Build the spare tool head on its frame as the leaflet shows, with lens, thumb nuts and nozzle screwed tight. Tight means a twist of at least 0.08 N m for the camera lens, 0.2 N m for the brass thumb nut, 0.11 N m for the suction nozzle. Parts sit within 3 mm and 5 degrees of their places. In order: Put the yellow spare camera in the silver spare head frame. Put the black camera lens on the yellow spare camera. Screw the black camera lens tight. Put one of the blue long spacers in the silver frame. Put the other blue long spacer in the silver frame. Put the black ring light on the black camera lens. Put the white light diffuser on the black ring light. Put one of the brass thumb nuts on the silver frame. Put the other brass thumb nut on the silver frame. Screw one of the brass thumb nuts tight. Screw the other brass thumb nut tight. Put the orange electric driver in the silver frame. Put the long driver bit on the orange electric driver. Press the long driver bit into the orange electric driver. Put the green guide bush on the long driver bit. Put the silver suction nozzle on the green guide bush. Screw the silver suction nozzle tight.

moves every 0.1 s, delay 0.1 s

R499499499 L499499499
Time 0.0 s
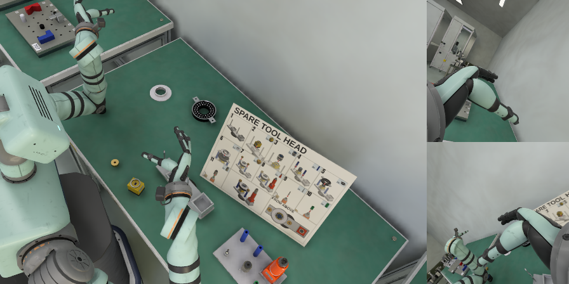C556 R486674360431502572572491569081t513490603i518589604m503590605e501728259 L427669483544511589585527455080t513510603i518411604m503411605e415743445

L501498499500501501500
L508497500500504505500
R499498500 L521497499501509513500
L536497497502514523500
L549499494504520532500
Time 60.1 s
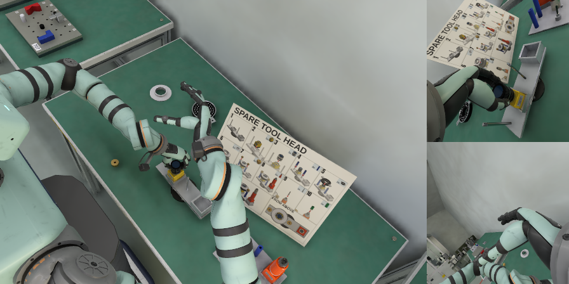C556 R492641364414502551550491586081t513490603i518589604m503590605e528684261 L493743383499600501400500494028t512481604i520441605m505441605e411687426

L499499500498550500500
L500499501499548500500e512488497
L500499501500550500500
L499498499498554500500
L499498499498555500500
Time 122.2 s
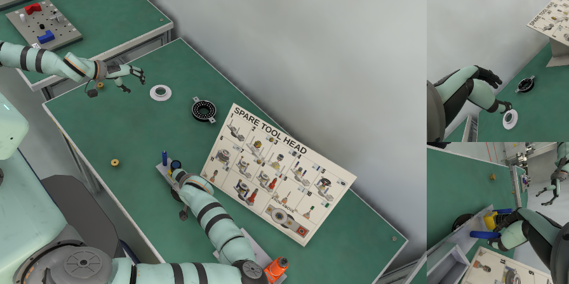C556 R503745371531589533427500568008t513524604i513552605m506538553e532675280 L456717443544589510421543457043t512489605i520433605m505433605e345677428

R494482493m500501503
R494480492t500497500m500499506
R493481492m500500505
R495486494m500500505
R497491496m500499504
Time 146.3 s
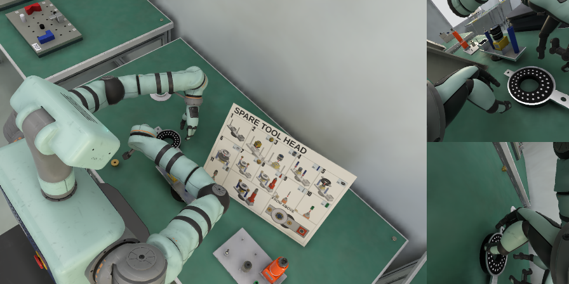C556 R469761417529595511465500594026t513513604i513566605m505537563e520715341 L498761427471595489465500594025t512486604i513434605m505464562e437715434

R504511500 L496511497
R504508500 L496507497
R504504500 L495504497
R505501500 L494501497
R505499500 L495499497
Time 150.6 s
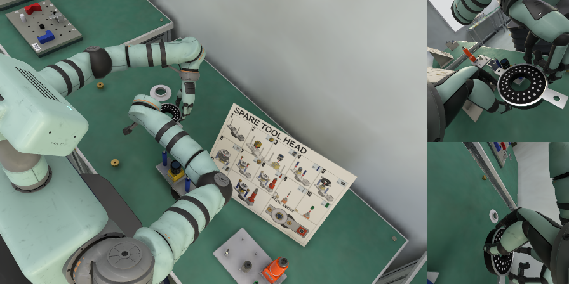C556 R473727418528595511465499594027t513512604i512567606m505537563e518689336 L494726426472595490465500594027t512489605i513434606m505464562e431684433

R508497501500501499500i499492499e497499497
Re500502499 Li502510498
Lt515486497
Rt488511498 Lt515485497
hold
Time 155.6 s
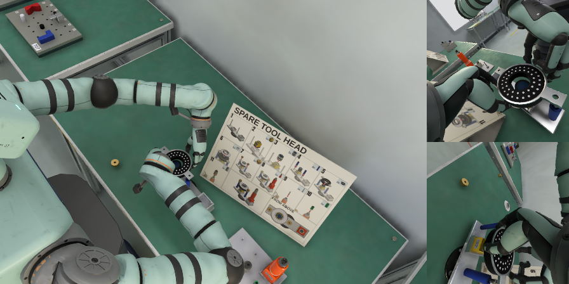C556 R483737378527596511463499593027t514512605i513566605m505537563e524696293 L504737386472595489464500593025t512486604i513433605m505464562e439687408

hold
Lt514483497
hold
Li503517498
Ri499486497 Lt514483497
hold
Ri499485497
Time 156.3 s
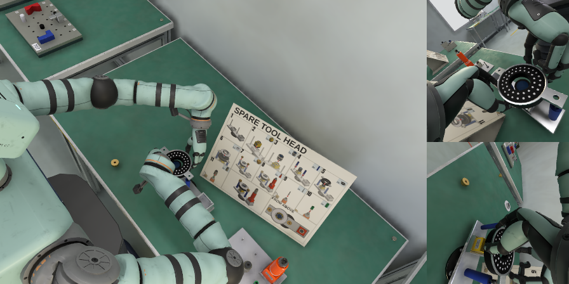C556 R483738378527596511463500593026t514513605i513566605m505537563e524696293 L504737386472595489464500593025t512487605i513434605m505464562e439687408

hold
Li503516497
Rt490517495 L495501498
R505498503500502499500 L495501498499501502500t514483496
R505497504499503500500i500484497 L494501498499502503500
R505497505 L494502499499502503500
R506499504500502500500 L495504499t514484497
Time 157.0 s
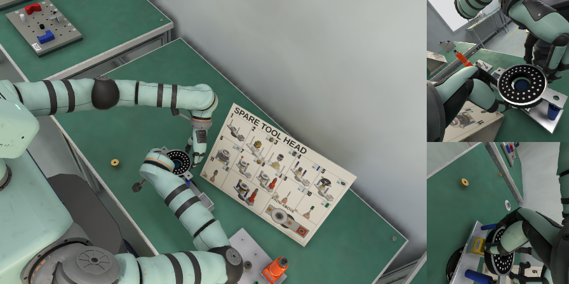C556 R483737379526596510465500594026t514513604i513567605m505537563e524696294 L504737386470595488465500594025t512487605i513434605m505464562e440687407

R506501503t489517496 L495504498500501501500
R506502502 L495504498
R506503502i500483497 L495505498
R506503502 L495505497
R506504502 L495505497
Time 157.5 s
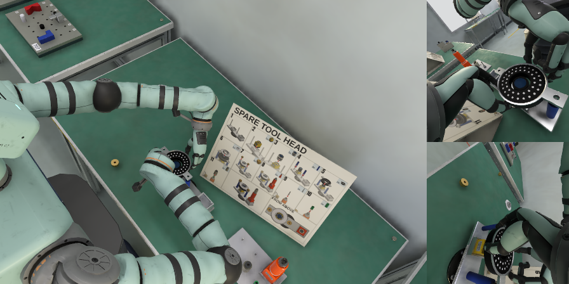C556 R483739379525596509466500594026t514513604i513566605m505537563e523697294 L504740387469594488467501594025t512487605i513435605m505464562e442687404

R506504502 L495505498
R506503501 L495505498
R506503501 L495505498t513483497
R506503502 L495505498
R506502502i500483497 L495504498
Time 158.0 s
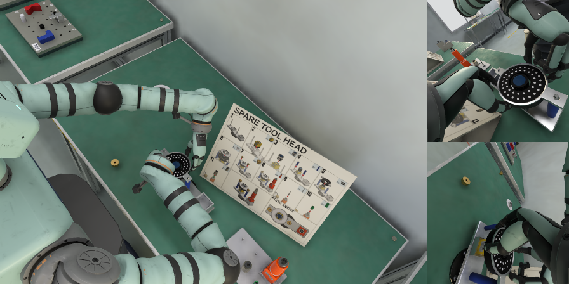C556 R482742379525596509466500594026t514513604i513566605m505537563e522698293 L504742387469594488467501594025t512487605i513435605m505464562e442687403

R507501502
Rt489518496 L495501498i503515498
Ri500483497
hold
R506499501t489516497i500485498 Lt513485497i503513498
R504499501t488513498i499488499 L498501499t513489498i503509499
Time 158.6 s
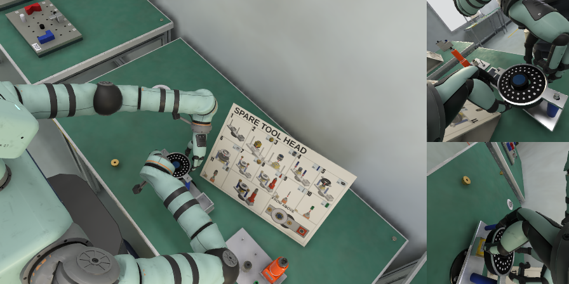C556 R482743379525596509466500594026t514513604i513566605m505537563e522699293 L504743387469594488467501594026t512487605i513435605m505464562e443687402

R502499500t488512498i499489499 L500501499t513490498i503508499
R499499499500501499500t489511498i499490499 L502500500i502507499
R497498499t490510497i500491498 L503500500t510492498i501505499
R495494498t492508498i500494499 L503497500t507493499i500503500
R493489498t494507498i500499499 L502494499t504495499i500499500e515484478
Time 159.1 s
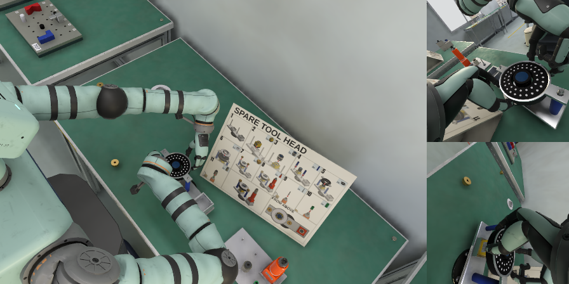C556 R481743379526596509467500594022t508514604i512560605m505537562e521700293 L506744387468594488467501594022t520486604i515439605m505464562e447684397

R495491499t496504498i499504500 L500494499t501497500i498493501e510488485
R497496500t499501499i500510501 Lt499500500i498491500e503495494
Rt501498500i501510501 Lt498502500i498492500
Rt503496501 Lt496504501
Rt505494501i501504500 L497498499t495506501
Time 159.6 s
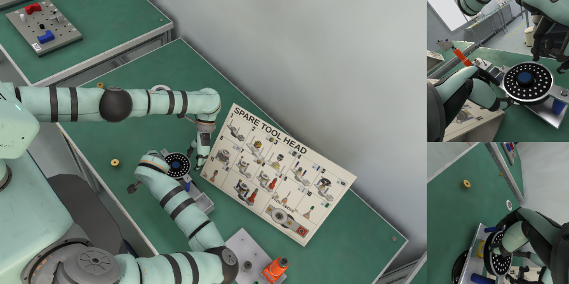C556 R480740378526596509467500594023t505517603i512568605m505537562e521699294 L507742388468594488467500594024t520484604i513431605m505464562e452679391

Rt506493501 Lt494506500
Rt505494501i500501500 Lt495505500
R497498500
R497499501
hold
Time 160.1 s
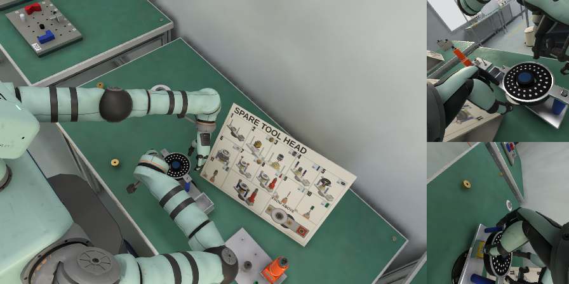C556 R479740378526596509467500594033t512509605i513571605m505537562e521699295 L507742387468594488467500594032t513491605i513430605m505464562e452679391

hold
R498493499 L498492499t500501500e492506514
R497488498 L497486499t500506500i500494500e485511527
R496483498 L495480500e485508527
R498479496501501501500 L495476501499498500500
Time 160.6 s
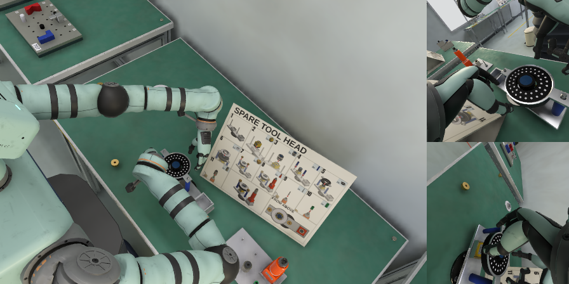C556 R479737378526596509467500594033t512508605i513571605m505537562e522698295 L507739387468594489467500594036t513494605i513427605m505464562e448682397

R506478492504503503500 L494478506498493500500
R515480487507505505500 L493484512496488499500i500499500
R524484483509507506500 L490492519494482499500t500501500
R530487481511509507500 L486499526492477498500
R532490480512510507500 L483503532492472497500
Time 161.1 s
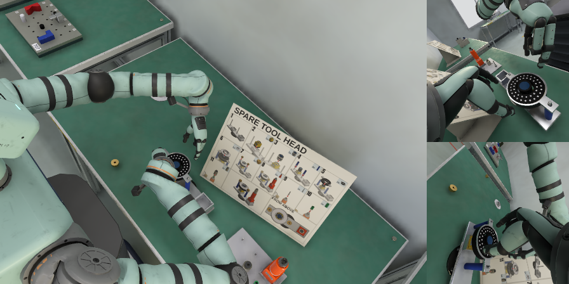C556 R487727372519596518476486596033t512508605i513571605m505537562e526695285 L504731394473594477447506585042t513498605i513424605m505464562e436686412

R533492480512510506500 L481504535493469497500
R535492480511511505500 L480504537494468497500
R536492479511512505500 L480504538495468498500
R538493478510513505500 L481503538496467498500
R540494477509515505500 L481501538497467499500
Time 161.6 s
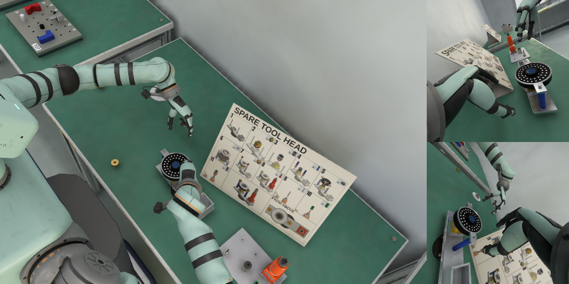C556 R506723362513593535499465594033t512508605i513571605m505537562e525693258 L494733413499591458410517539042t513498605i513424605m505464562e407698426

R541494477508516505500 L480500538497467499500
R542493476506516505500 L480500538497467499500
R542493476504516505500 L480500538497467500500
R542494477503516505500e494488481 L480499538498467500500
R541495478503516505500e495489484 L480499538498467499500
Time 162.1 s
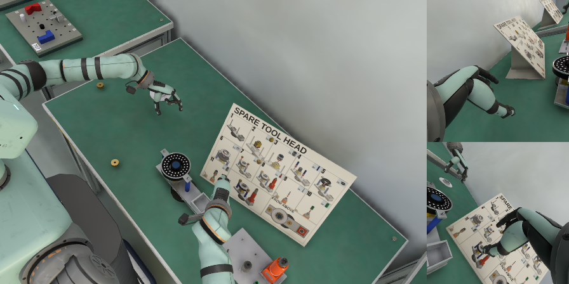C556 R529719350514590541529456585033t512508605i513571605m505537562e520688240 L484734434526589461404518477042t513498605i513424605m505464562e381699430

R538495479503515505500 L481500537498468499500
R532495482503513504500 L481502537498468500500
R525495485502510503500 L481503538498467500500
R516497490501507502500 L481507539497466500500
R510497494501505501500 L481511539496467500500
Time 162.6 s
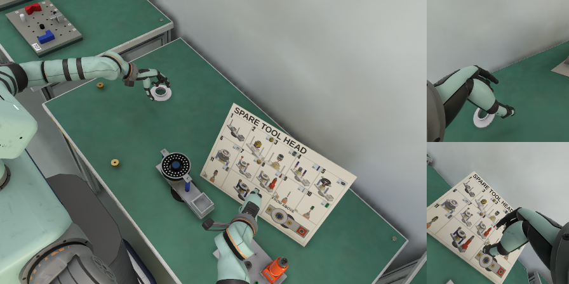C556 R547717341516589542551456574033t512508605i513571605m505537562e518683233 L474735456546587480436516425042t513498605i513424605m505464562e368701428

L481516539495468501500
L482521537494470502500
L485525533494474502500
L489526527494479502500
L493525520494484501500
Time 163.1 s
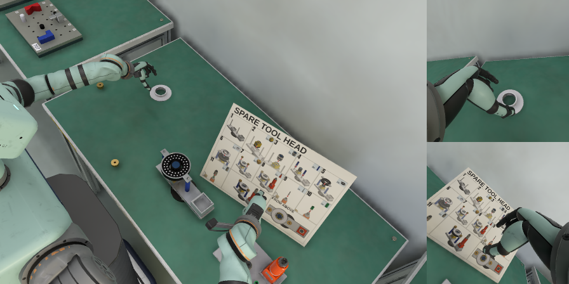C556 R549717340517589542554456572033t512508605i513571605m505537562e517683232 L465745476551586496483505402042t513498605i513424605m505464562e371711421

L497522514496489500500
L502517508498493500500
L504513502
L502506499500499501500
hold
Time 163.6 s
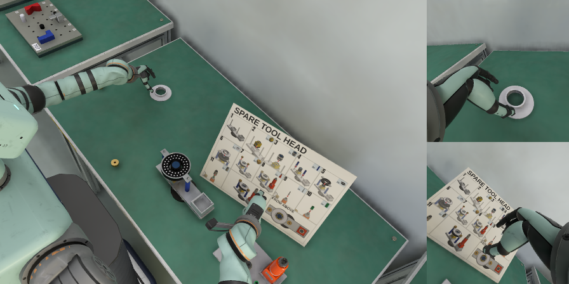C556 R549717340517589542554456572033t512508605i513571605m505537562e517683232 L465756482552586499498500400042t513498605i513424605m505464562e379714418

hold
hold
hold
L499499501
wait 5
L499499500
hold
hold
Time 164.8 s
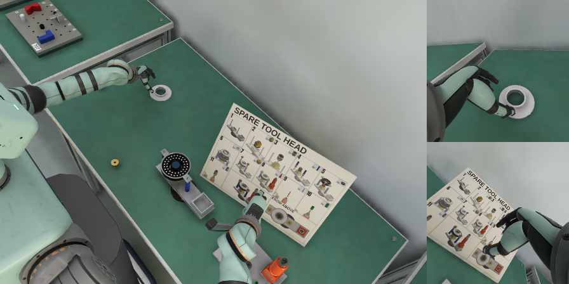C556 R549717340517589542554456572033t512508605i513571605m505537562e517683232 L465756482551586499498500400042t513498605i513424605m505464562e379714418

L501502499
L505507499
L508512499
L510515499
L510514499
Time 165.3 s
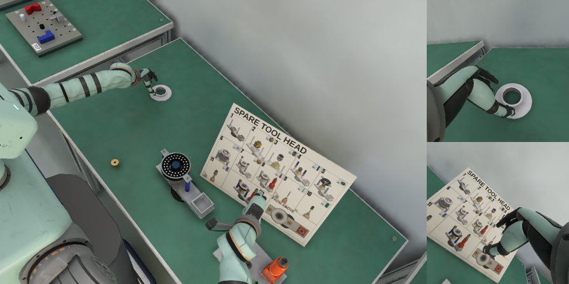C556 R549717340517589542554456572033t512508605i513571605m505537562e517683232 L468760482551586499498500400042t513498605i513424605m505464562e382715418

L508511499
L505508499
L503506499
L501503499
hold
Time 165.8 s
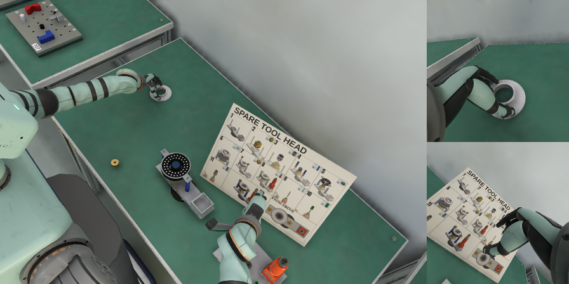C556 R549717340517589542554456572033t512508605i513571605m505537562e517683232 L471766482551586499498500400042t513498605i513424605m505464562e388715417

hold
L500499500t500496500i500506500
hold
Li500506500
Lt499496500i500506500
Lt499496500i500506500
hold
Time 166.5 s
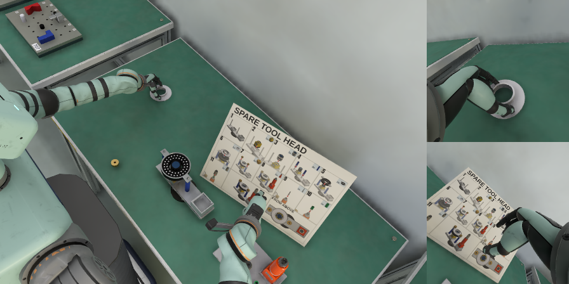C556 R549717340517589542554456572033t512508605i513571605m505537562e517683232 L472766482551586499498500400035t513495605i513430605m505464562e389715417

Lt500496500i500500501
Lt500496500i500499500
Lt500496500
Lt500498500i500504499
Lt500494500i501510499m500500498
L499499500t500490499i501514498m500500497
L499497500t500488499
L499494499t500487499i501513499m500500497
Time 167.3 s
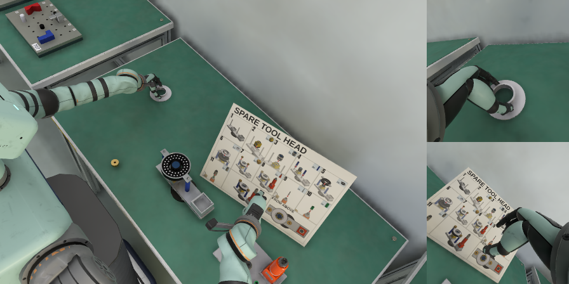C556 R549717340517589542554456572033t512508605i513571605m505537562e517683232 L472766482551586499498500400030t513492605i513434605m505463561e389715417

L500487497t500486499m500500497
L500480492500501499500
L501476485500502499500i501513498m500500497
L504474476500503500500
L506474468500504500500
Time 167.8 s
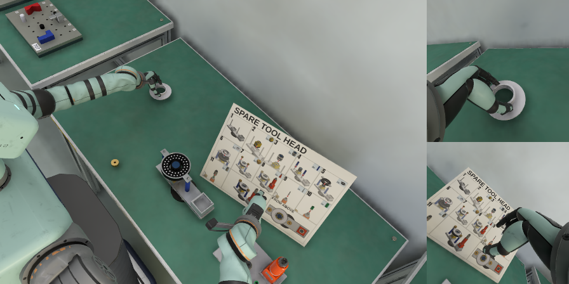C556 R549717340517589542554456572033t512508605i513571605m505537562e517683232 L472759479552586498497500400030t513491605i513434606m505463557e385716416

L508473461500505500500m500500498e492506494
L508473456500506500500e494506493
L508473454500506500500e497507491
L509474452499506500500t501487499m500499498e501508490
L509476451499507500500
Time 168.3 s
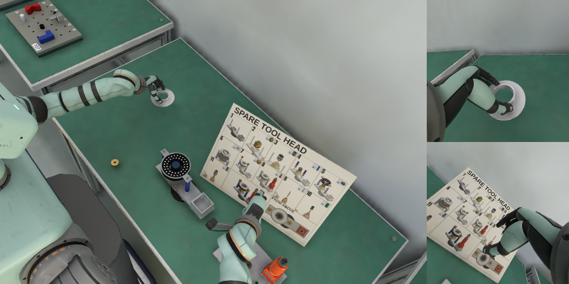C556 R549717340517589542554456572033t512508605i513571605m505537562e517683232 L476745458551586495488501401030t513491605i513434605m505463554e381720412

L509479451499507500500
L510481450499506500500
L510484449500506500500
L510487449500507500500e512508485
L510490448499507500500e513507484
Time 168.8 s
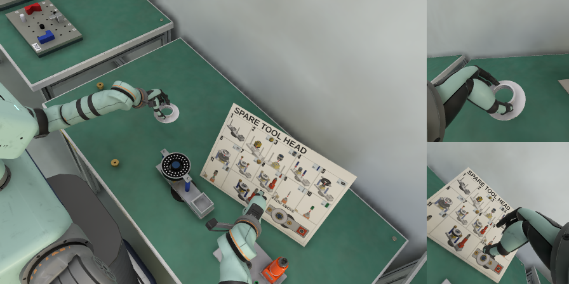C556 R549717340517589542554456572033t512508605i513571605m505537562e517683232 L482734431550586489477501403030t513491605i513434605m505462553e386725404

L509492448499507500500e514508481
L509493448500507500500e514508479
L509494448500507500500e515507478
L509495451499506500500e514503485
L508497456499505500500e512500495
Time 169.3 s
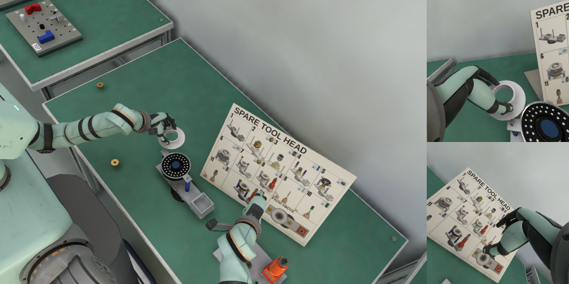C556 R549717340517589542554456572033t512508605i513571605m505537562e517683232 L488730402548586483465501406030t513491605i513434605m505462553e393729393

L506501464500505500500e509498500
L504506473500504500500e505499501
L502508482499503500500e501500500
L500507492e499500501
R499498500 L499504498
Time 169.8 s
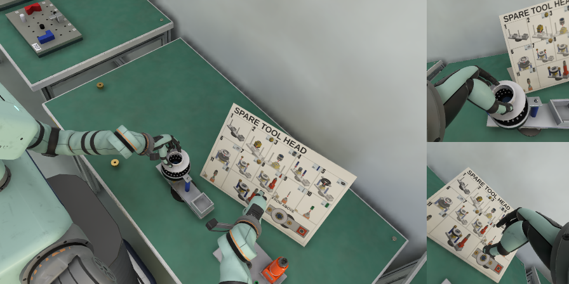C556 R549717340517589542554456572033t512508605i513571605m505537562e517683232 L492733384547586479458500409030t513491605i513434605m505462553e398729391

L498501500
hold
L499499500
hold
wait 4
L499500500
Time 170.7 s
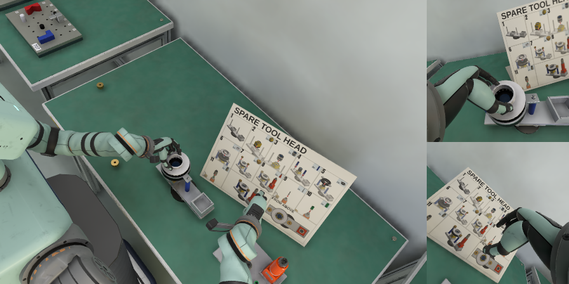C556 R549717340517589542554456572033t512508605i513571605m505537562e518683232 L493734384546586478457500409030t513491605i513434605m505462553e397729392

L499502500
L499504501
L499504501
L499504500
L498504500
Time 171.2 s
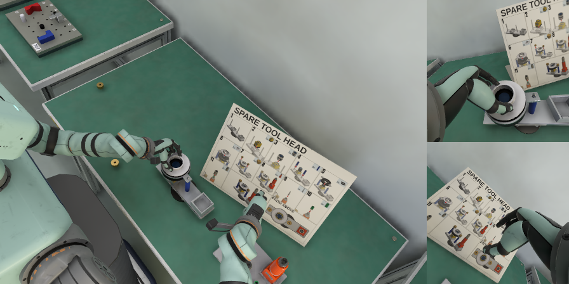C556 R549717340517589542554456572033t512508605i513571605m505537562e518683232 L493737384546586478457500409030t513491605i513434605m505462553e396729392

L498503500
hold
hold
Lt502486499
L499500500
L499501500t502485498i501514497
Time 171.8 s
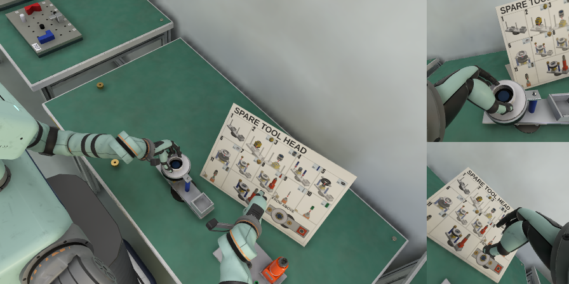C556 R549717340517589542554456572033t512508605i513571605m505537562e518683232 L493738384546586478457500409030t513491605i513434605m505462553e396729392

L499503500
L499505500
L499506500t500486498i501514498
L499508500
L499510500
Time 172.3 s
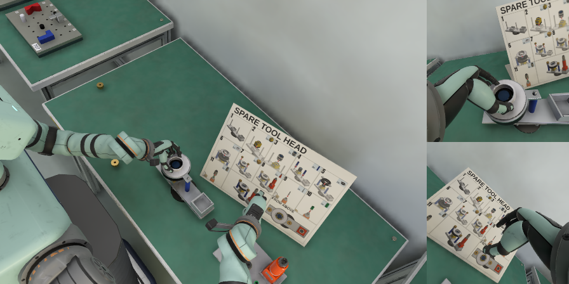C556 R549717340517589542554456572033t512508605i513571605m505537562e518683232 L493738384547585478457500410030t515491604i513434605m505462553e395729392

L500511500
L500512500
hold
L501512500
hold
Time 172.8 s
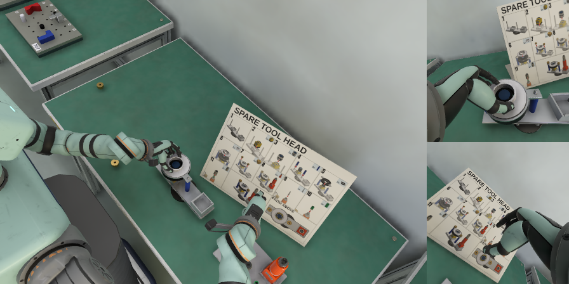C556 R549717340517589542554456572033t512508605i513571605m505537562e518683232 L492739384548585478457501410030t517491604i515434605m505462553e395729393

hold
L501510499
L501508499
L501505499
L501501500
L500499500e502499502
L500498500
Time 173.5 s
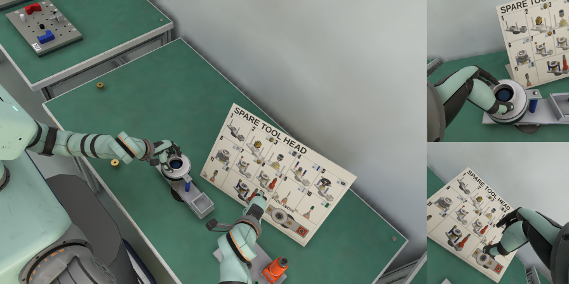C556 R549717340517589542554456572033t512508605i513571605m505537562e518683232 L493739384547586478457500410030t515491604i513434605m505462553e395729392

hold
L498500500
hold
hold
L499500500
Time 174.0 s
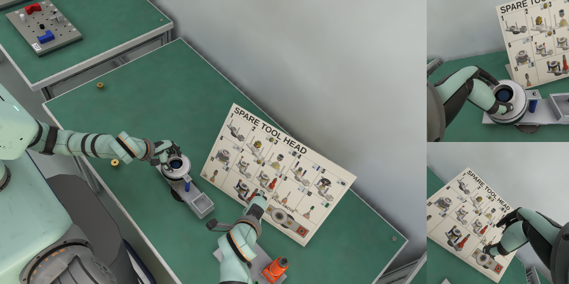C556 R549717340517589542554456572033t512508605i513571605m505537562e518683232 L493739384547586478457500409030t514491604i513434605m505462553e396729393

hold
Lt500489500i501511499
Lt500496500i500504500
L499499500t500501500i500499500
L499498500t500501500i500499500
Lt500502500i500498500
L497495501t500502500i500498500
L495492502t500505500i500493500m500500501
L493488503t499506500i500492500m500501505
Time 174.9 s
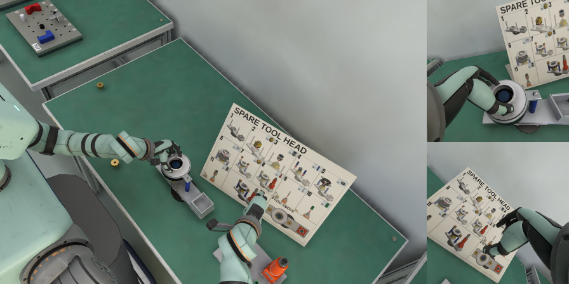C556 R549717340517589542554456572033t512508605i513571605m505537562e518683232 L493738384546586478457500409034t514494604i512431605m505462553e396729392

L491485503t499504500m500502506
L492487503m500501506
L495491502m500500505
L497495501m500499504
hold
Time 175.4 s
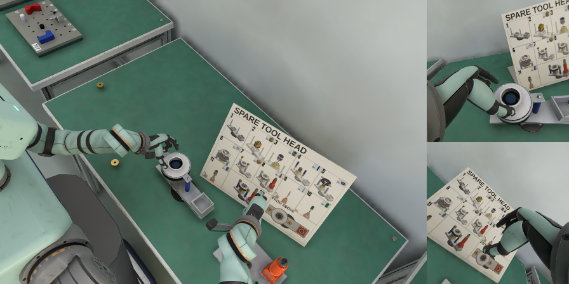C556 R549717340517589542554456572033t512508605i513571605m505537562e518683232 L489732385546586478457500410042t513499604i512424605m505464559e395730392

hold
Lt500499500
Rt500498500i500503500m500500503
Rt500492500i502509501m499504519
Rt500486499i505512500m499520535
Rt500483498i505515498m500546538
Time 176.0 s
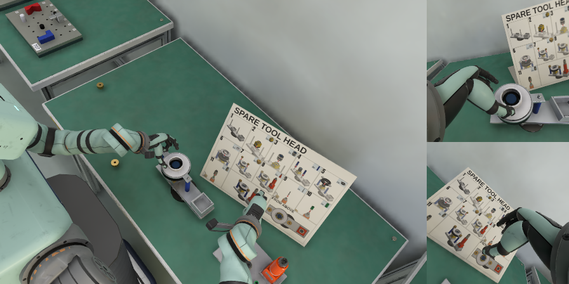C556 R549717340517589542554456572040t512505605i514577606m504537573e518683232 L489732385546586478457500409042t513498604i512424605m505463562e395730391

Ri504510498m501545525
Ri503507499m501536509
Rm501518501
hold
Rm500503500
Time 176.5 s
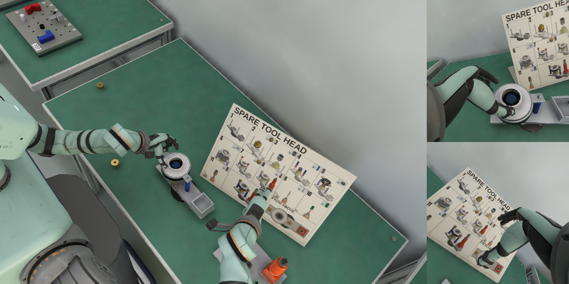C556 R549717340517589542554456572081t512490603i520590604m505588606e518683232 L489732385546586478457500409042t513498604i512424605m505463562e395730391

hold
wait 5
R494499502500499500500t500505501i500496501m500498499 L496494502
R488499505t500513502i500490501m500493500 L493489505501500500500
R480500510499497499500t500517502i500486501m500488500 L489486511504501500500e495497509
R471501515499495499500t500515501i500488500m500487500 L485485518506502500500e491495517
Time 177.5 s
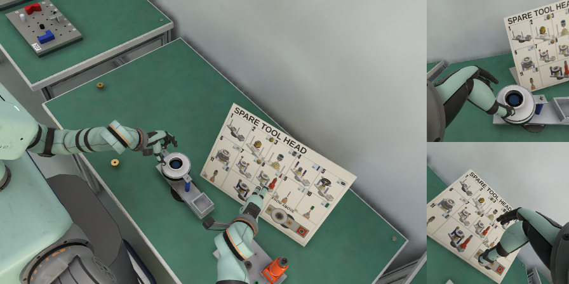C556 R546717342516589542553456573075t512497604i520582605m505586605e517684233 L488729387546586479457501410042t513498604i512424605m505463562e395730391

R463501520500494499500t500511500i500489500m500488500 L482486528509504500500
R457501523500494499500t500510500i500489500m500488500 L480489535513506500500
R454502524499493499500i500489500m500488500 L479491540515507500500
R453502525500493499500t501507500i500499500m500499500 L478492542515508500500e463474541
R453502524500493499500t502519496i500495499m500494498 L478492544515510500500e458466542
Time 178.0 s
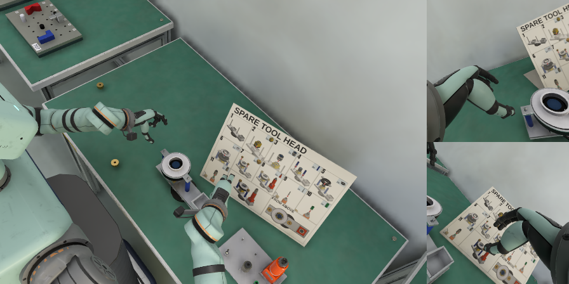C556 R525719353514589543543456579040t512513605i520565605m505567605e517696241 L477723405544589494448520417042t513498604i512424605m505463562e383724406

R454502524500493499500t500502500i500498500m500496500 L478492545514511500500e455461538
R454503524499493499500t500510498i500491499m500491499 L477492545512512500500e454456533
R454504524498493499500t499492501i500499500m500498501 L477492545512513501500e455452527
R455506523497492500500 L479492545511513501500e460450520
R456509523496492500500t500493501 L480492542510513501500e466451514
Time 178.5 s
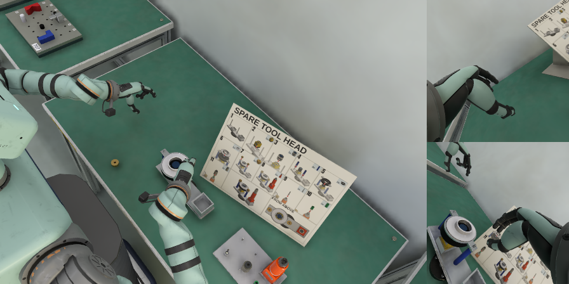C556 R499722366510590542532457584027t513521604i520560605m505561605e513711258 L465720430543590507431538438042t513498604i512424605m505463562e359702425

R457512523495493501500 L483492534508511500500e475458509
R457513523494493502500 L486494526506509500500
R458515522492493501500 L491496518504506500500
R459517522491493501500e486509541 L495497510502504500500
R459519522490493502500e485506541 L498497504
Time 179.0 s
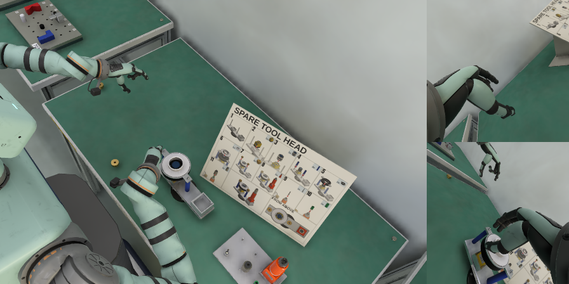C556 R475730379504595532520468593034t513516605i520562605m505562605e505720280 L457717446544589510422543455042t513498604i512424605m505463562e346681429

R460520521489493502500e481504540
R460520521489493501500e478502539
R460520521489494501500e477500538
R461521520490494500500
R464521519491494500500
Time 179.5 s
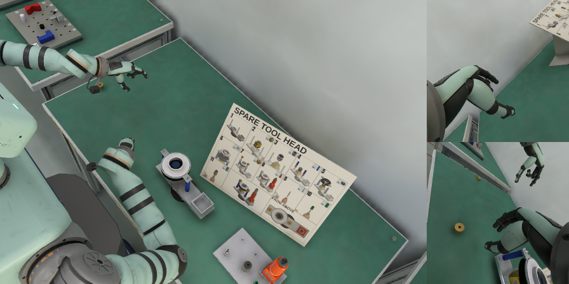C556 R452743390500599511509489599034t513516605i520562605m505562605e493722301 L457717447544589510421543456042t513498604i512424605m505463562e346679430

R471521515492495501500
R479520511494497501500
R488516506497498500500
R496511501
R500505499
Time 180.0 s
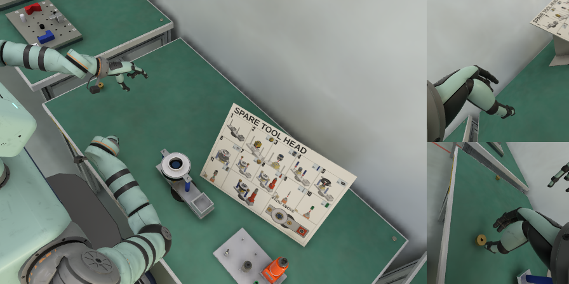C556 R440754396501600500502500600034t513516605i520562605m505562605e483721313 L457717447544589510421543456042t513498604i512424605m505463562e346679430

hold
R500499499
hold
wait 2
R501498498 L500499498
L500499497
